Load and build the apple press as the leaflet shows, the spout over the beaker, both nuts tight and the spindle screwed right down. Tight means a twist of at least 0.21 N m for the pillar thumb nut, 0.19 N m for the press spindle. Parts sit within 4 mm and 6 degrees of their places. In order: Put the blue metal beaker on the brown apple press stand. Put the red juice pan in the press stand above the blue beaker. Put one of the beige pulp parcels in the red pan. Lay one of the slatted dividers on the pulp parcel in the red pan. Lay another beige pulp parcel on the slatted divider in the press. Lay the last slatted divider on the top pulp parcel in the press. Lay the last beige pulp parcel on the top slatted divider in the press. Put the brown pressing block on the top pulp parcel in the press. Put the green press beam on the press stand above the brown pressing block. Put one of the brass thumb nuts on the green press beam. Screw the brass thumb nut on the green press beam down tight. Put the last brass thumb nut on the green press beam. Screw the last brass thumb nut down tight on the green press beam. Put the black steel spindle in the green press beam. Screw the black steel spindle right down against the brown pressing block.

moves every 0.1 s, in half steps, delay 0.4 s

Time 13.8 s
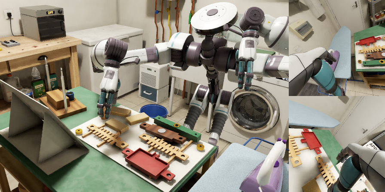C526 R469637485493600503478501403098t521499653i530617655m506617654e441629607 L603604497500600500517500598119t521514652i530370654m506370654e711592495

R567532422497522498500
R567534422497524498500e557502418
R567532422497524498500
R563532424497526498500
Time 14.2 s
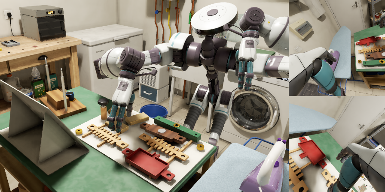C526 R484642467496600503463501407098t521499653i530617655m506617654e449630587 L603604497500600500517500598119t521514652i530370654m506370654e711592495

R561534427497528498500
R552532436497518498500
R542530448
R526532469499502502500e526504479
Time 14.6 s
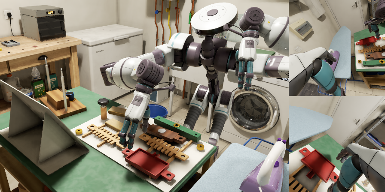C526 R498649450499600502447501415098t521499653i530617655m506617654e462631569 L603604497500600500517500598119t521514652i530370654m506370654e711592495

R512532486
R501520496
hold
hold
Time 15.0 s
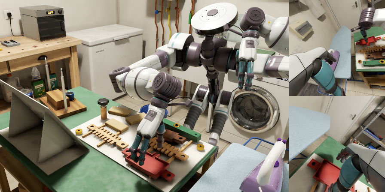C526 R510656435501600501436501423098t521499653i530617655m506617654e475634555 L603604496500600500517500598119t521514652i530370654m506370654e711592495

hold
R501514503
R502528504
R501530503
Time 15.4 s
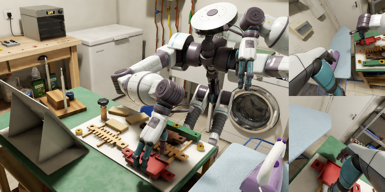C526 R511660434500600500436500423098t521499653i530617655m506617654e477634554 L603604497500600500517500598119t521514652i530370654m506370654e711592495

R499520502t500502500i500499500m500498500
R500512500t500506500i500496500m500495500
R500508500t500509500i500492500m500492500
Rt500511500i500490500m500490500
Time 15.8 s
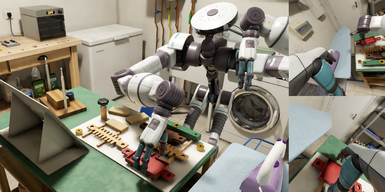C526 R512663434500600500436500423098t521499653i530617655m506617654e477636554 L603604497500600500517500598119t521514652i530370654m506370654e711592495

Rt500505500i500496500m500495500
Rt500505500m500499500
Rt501518500i499490500m500495499
Rt502531498i499482500m500490499
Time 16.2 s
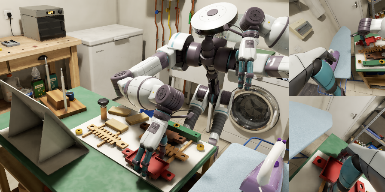C526 R512666434500600500436500423088t521504653i530612655m506612654e477638555 L603604497500600500517500598119t521514652i530370654m506370654e711592495

Rt502534497i499479499m500488499
R500496500t502535496i500478499m500487499
R500480500
R497462501
R484444513
R468434529e471468522
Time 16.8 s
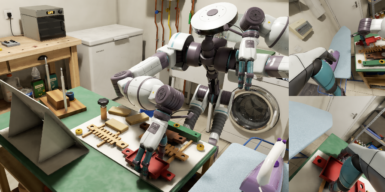C526 R512666434500600500436500423080t521509653i530609655m506609654e477638555 L603604497500600500517500598119t521514652i530370654m506370654e711592495

R452426543e459464533
R444424552500502500500e456466538
R442426555500504500500e456468540
R442428555501504498500t501533496e459468540
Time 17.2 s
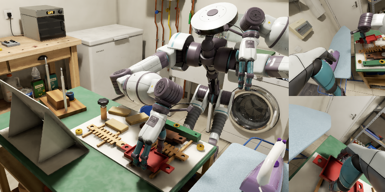C526 R510658436500600500436500423080t521509653i530609655m506609655e476636555 L603604496500600500517500598119t521514652i530370654m506370654e711592495

R440428554503504499500e462468539
R439426555e463466540
R438424557502504501500e465464542
R437426559e467464543
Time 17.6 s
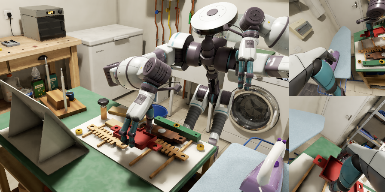C526 R498642447500600499434499424080t521509653i530609655m506609655e466629563 L603604497500600500517500598119t521514652i530370654m506370654e711592495

R438428560e467468545
R439430563503504499500e470470545
R436436563e471472548
R433444564502504501500e470476552
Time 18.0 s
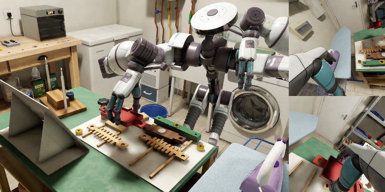C526 R484627459500600499432499426080t521509653i530609655m506609655e458622573 L603604496500600500517500598119t521514652i530370654m506370654e711592495

R428448568e468480558
R424454570500504500500e469486561
R422462570e471488562
R422470570502504501500e472490568
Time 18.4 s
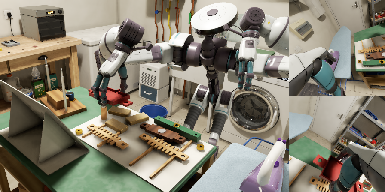C526 R471613473501600500431500428080t521509653i530609655m506609655e451616583 L603604496500600500517500598119t521514652i530370654m506370654e711592495

R421480575e472498570
R422486578502504501500e473502576
R419496578e476506575
R420498576501504498500e478506579
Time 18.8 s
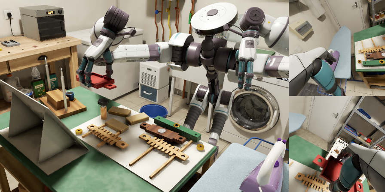C526 R452603490500600499429500430080t521509653i530609655m506609655e443613601 L603604497500600500517500598119t521514652i530370654m506370654e711592495

R420502576e481506579
R421500575502504501500
R421498572
R421496572500504500500
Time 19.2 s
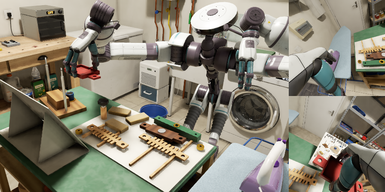C526 R437602505500600500428500431080t521509653i530609655m506609655e438613614 L603604497500600500517500598119t521514652i530370654m506370654e711592495

R422496573500504500500
R424498574502504501500e496500567
R427500574502504501500e498496571
R428498572502504501500
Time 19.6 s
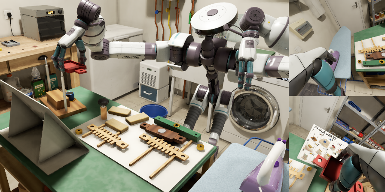C526 R418602524501600500426500433080t521509653i530609655m506609655e435616634 L603604496500600500517500598119t521514652i530370654m506370654e711592495

R434496562
R445496550500502500500
R458500537
R472500524
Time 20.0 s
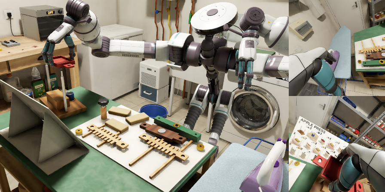C526 R402602540500600500424500435080t521509653i530609655m506609655e434616648 L603604497500600500517500598119t521514652i530370654m506370654e711592495

R487498513
hold
hold
hold
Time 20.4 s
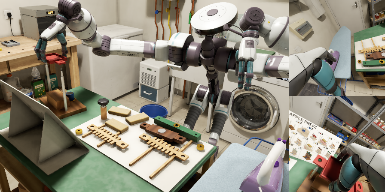C526 R393602548501600500423501436080t521509653i530609655m506609655e435616653 L603604497500600500517500598119t521514652i530370654m506370654e711592495

R504512498507500507500
R507522497512500511500
R505518496509502508500t502532496i499479499
R502510497
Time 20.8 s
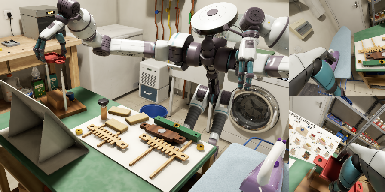C526 R392602549501600500423501436080t521509653i530609655m506609655e435616655 L603604497500600500517500598119t521514652i530370654m506370654e711592495

R500514500502500501500
R501524503
R501536503
R502542501t502531497i500480499
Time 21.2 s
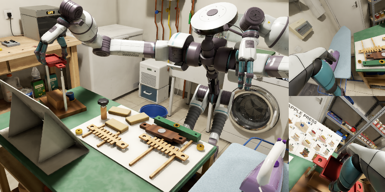C526 R392606549495600506423500437080t521509653i530609655m506609655e435617654 L603604496500600500517500598119t521514652i530370654m506370654e711592495

R500536500t502530497m501488498
R500528500e502502518
R500526500
R501530503
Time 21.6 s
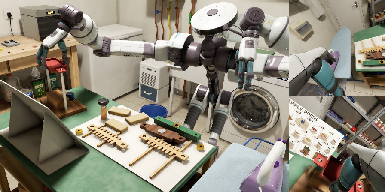C526 R392613549495600506423500436080t521509653i530609655m506609655e435619657 L603604497500600500517500598119t521514652i530370654m506370654e711592495

R501552503
R502572501
R502582501
R499582502
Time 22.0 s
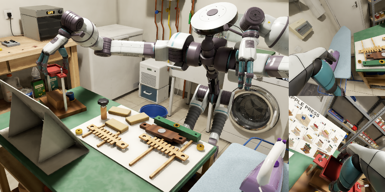C526 R392620549495600506423500436080t521509653i530609655m506609655e435620661 L603604497500600500517500598119t521514652i530370654m506370654e711592495

R500580500
R500574500
R503556499
R502536501e503498514
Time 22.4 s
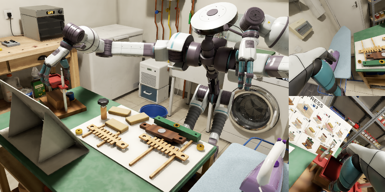C526 R392636549495600507423500436080t521509653i530609655m506609655e436624666 L603604497500600500517500598119t521514652i530370654m506370654e711592495

R501520503
R500508500
R500504500
Rt502529497i499481499m500489499
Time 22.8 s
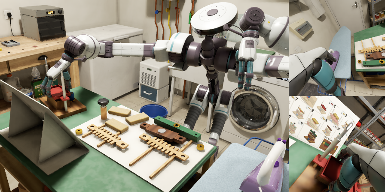C526 R392650549495600506423500436080t521509653i530609655m506609655e438627671 L603604497500600500517500598119t521514652i530370654m506370654e711592495

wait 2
R500504500t501515500i500491500m500494500
Rt500501500i501500500m501500500
Rt500499500i500501500m500501500
R500500500
R500478500t500499500i500501500m500501500
R500454500
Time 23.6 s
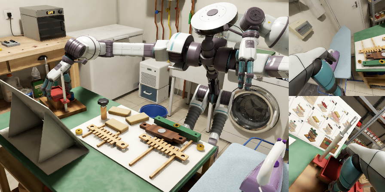C526 R392652549495600506423500436083t521507653i531610655m507610655e438626673 L603604497500600500517500598119t521514652i530370654m506370654e711592495

R501446498t500496500i500505500m500505500
R501454498t500492500i500508500m500508500
R500474500t500491500i499508500m499508500
R500492500i499504500m499504500
Rt500498500
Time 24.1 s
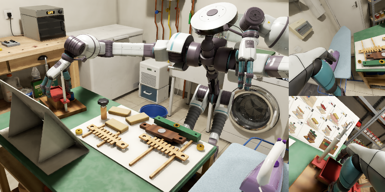C526 R392648549495600506423500436085t521506653i530611655m507611655e438626671 L603604497500600500517500598119t521514652i530370654m506370654e711592495

hold
hold
Rt500499500i499501500m500493499
Rt500496500i496505500m500467490
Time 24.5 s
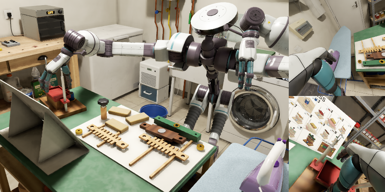C526 R392642549495600506423500436103t521496653i530620655m506620655e437625669 L603604497500600500517500598119t521514652i530370654m506370654e711592495

Rt500493499i494508499m502442464
Rt501492499i494507498m503448446
Rt500494499
Ri498502499
Rm500498492
Rm500499494
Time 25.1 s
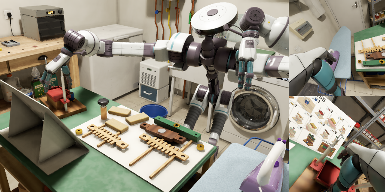C526 R392642549495600506423500436087t521491653i525627654m506570630e437625669 L603604497500600500517500598119t521514652i530370654m506370654e711592495

hold
R507498504t500507501i500491502m500500498
R523492516498498499500t500510501i500487502
R543488529t500512501i500486501
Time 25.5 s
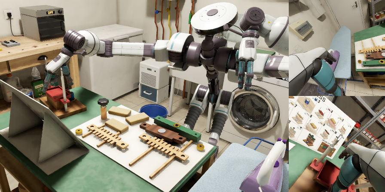C526 R392642549495600506423500436085t521487652i522629653m509555598e437625669 L603604497500600500517500598119t521514652i530370654m506370654e711592495

R562484541497496501500t500511500i500489500
R579482541497494501500t500511500i500490500
R594478532498494499500t500511500i500490500
R604480510498494496500t500511500i500495500
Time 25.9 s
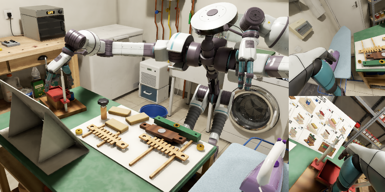C526 R395641550495600506423500436074t521493653i522621655m509554593e437625671 L603604496500600500517500598119t521514652i530370654m506370654e711592495

R601484479498494496500t500505500i500495500e494496487
R593488451497494498500t500504500
R583494430498494499500t500501500
R576500419499494497500t500508500i500492500m500500497
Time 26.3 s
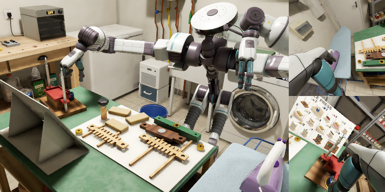C526 R411637558494600504426498433053t521507653i522606655m509554593e441621682 L603604497500600500517500598119t521514652i530370654m506370654e711592495

R573502416498494499500t500501500i500499500m500500499
R573502416497496498500m500500501
R576502416497496498500t500498500e491512398
R576502416498494499500m500500501
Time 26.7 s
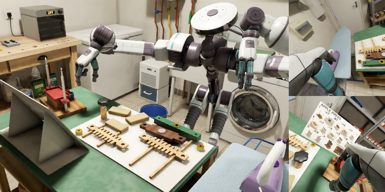C526 R433634547494600501429497430044t521513653i522601655m509554593e437624668 L603604497500600500517500598119t521514652i530370654m506370654e711592495

R575502420497494501500
R573512424496494499500
R571526427496492499500e508516423
R564548437497494501500
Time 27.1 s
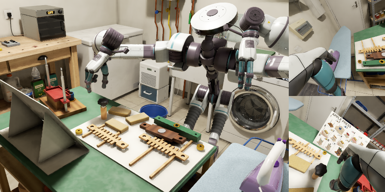C526 R447635531496600499431496428042t521515653i522600655m508554593e435627652 L603604497500600500517500598119t521514652i530370654m506370654e711592495

R552568451
R538582465498498499500
R522580478
R509572489e503528507
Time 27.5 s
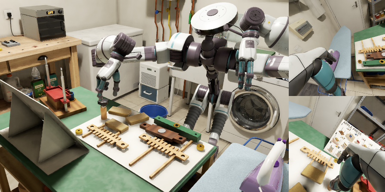C526 R463638513496600497435495425042t522515653i522601655m508554593e435630631 L603604496500600500517500598119t521514652i530370654m506370654e711592495

R502554497e501516510
R500534500
R500514500
hold
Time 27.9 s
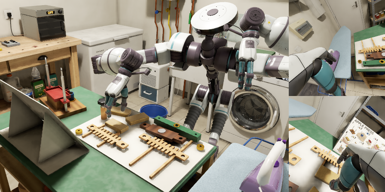C526 R472654505496600496436495424042t522515653i522601655m508554593e438638624 L603604496500600500517500598119t521514652i530370654m506370654e711592495

hold
R499514502
R499528502
R499528502
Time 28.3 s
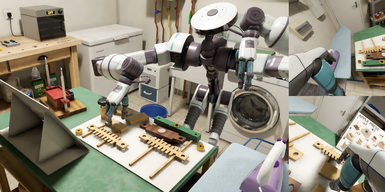C526 R472662504496600496436494424042t522515653i522601655m508554593e438640625 L603604497500600500517500598119t521514652i530370654m506370654e711592495

R499520502t500502500i500498500
R500512500t500506500i500495500
R500506500t500509500i500492500
R500504500t500505500i500499500
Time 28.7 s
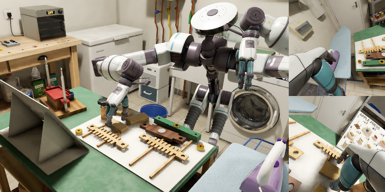C526 R472665504496600496436494424042t522515653i522601655m508554593e438642626 L603604497500600500517500598119t521514652i530370654m506370654e711592495

R500502500t500505499i500495499m500500499
Rt500512498i501487498m500500496
Rt501520496i502478496
Rt502521496i503479496m500500496
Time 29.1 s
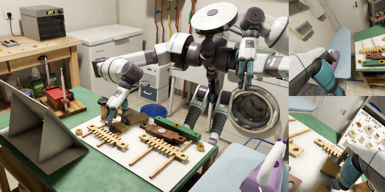C526 R472668504496600495436494424035t522520653i522596655m508554593e438643627 L603604497500600500517500598119t521514652i530370654m506370654e711592495

Rt502522496i503478496m500500496
R500496500t502522496m500500496
R500482500m500500496
R499462502m500500496
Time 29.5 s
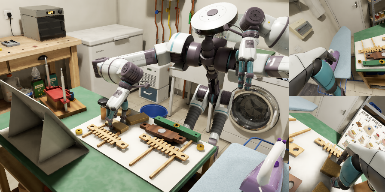C526 R472668504496600495436494424029t521524653i522593654m509554590e438643627 L603604497500600500517500598119t521514652i530370654m506370654e711592495

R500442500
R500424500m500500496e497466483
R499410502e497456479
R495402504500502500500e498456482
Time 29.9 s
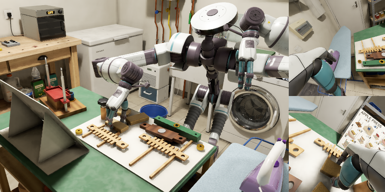C526 R471666505496600495436494424029t521524653i522592654m509554584e438642626 L603604497500600500517500598119t521514652i530370654m506370654e711592495

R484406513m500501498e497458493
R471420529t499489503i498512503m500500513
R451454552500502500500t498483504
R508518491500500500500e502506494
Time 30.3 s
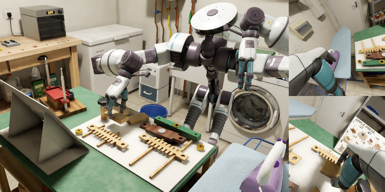C526 R471648505496600495436494424021t522529652i522586654m509554580e437634623 L603604497500600500517500598119t521514652i530370654m506370654e711592495

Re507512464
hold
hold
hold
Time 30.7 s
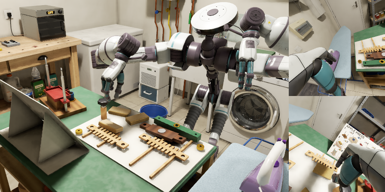C526 R465635511496600495435494424017t522532653i523585654m509554590e436629628 L603605496500600500517500598119t521514652i530370654m506370654e711592495

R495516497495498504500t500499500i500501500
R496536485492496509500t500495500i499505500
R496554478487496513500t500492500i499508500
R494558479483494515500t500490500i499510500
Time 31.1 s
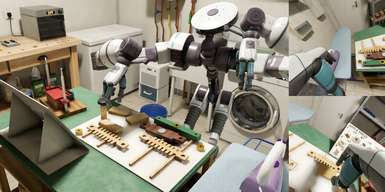C526 R469639506496600495435494424025t521527653i522589655m509554593e437630623 L603605496500600501517499598119t521514652i530370654m506370654e711592495

R495556482486494514500t500492500
R494550484487494513500i500504500
R494542487488496511500e501518517
R495532489490498508500
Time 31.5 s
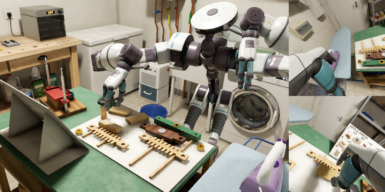C526 R468645504491599489437486423031t521523653i521594655m509554593e437634625 L603604496500600500517500598119t521514652i530370654m506370654e711591495

R499516494
hold
hold
R500500500
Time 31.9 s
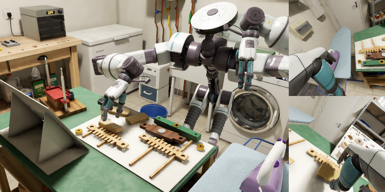C526 R466656500481596480442473423042t521515653i521601655m509554593e437640630 L603604497500600500517500598119t521514652i530370654m506370654e711592495

R500504500
R498514499
R499526497
R501526498
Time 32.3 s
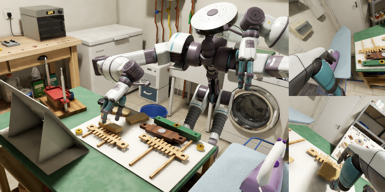C526 R466658499480595477443470423042t521515653i521601655m509554593e437641631 L603604497500600500517500598119t521514652i530370654m506370654e711592495

R501520498t500503500i500498500
R501512498t500507500i500495500
R500508500t500510500i500492500
Rt500504500i500495500
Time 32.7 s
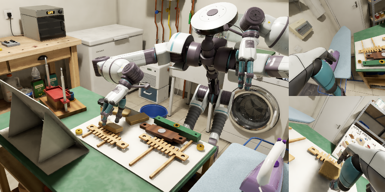C526 R466662499480595478443470423042t521515653i521601655m509554593e437643631 L603604497500600500517500598119t521514652i530370654m506370654e711592495

Rt501503500i501494500
Ri501495499
Rt501511498i502487498m500500497
Rt501520496i502480496m500499496
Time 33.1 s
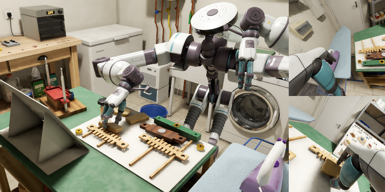C526 R466664499480595477443470423032t521522653i521595655m509554593e438644631 L603604497500600500517500598119t521514652i530370654m506370654e711592495

Rt501523495i503478495m500500496
R500496500t501524495i503477495m500500496
R500480500m500500496
R500458500m500500496
